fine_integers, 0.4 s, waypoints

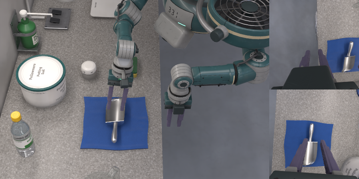R 463 35 154, 27 9 -96, 71 -69 14, 35. L 385 235 186, 0 0 -100, 74 -68 0, 22. Camera 1048 695 1278, -46 -45 -76, -72 69 3
46252,3545,15376,28285,12227,4510,3543,38459,23511,18564,28748,12628,-56,2245

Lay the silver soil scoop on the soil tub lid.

46439,3608,8426,28299,12086,4551,3543,38441,23514,12280,28747,12632,-54,2245
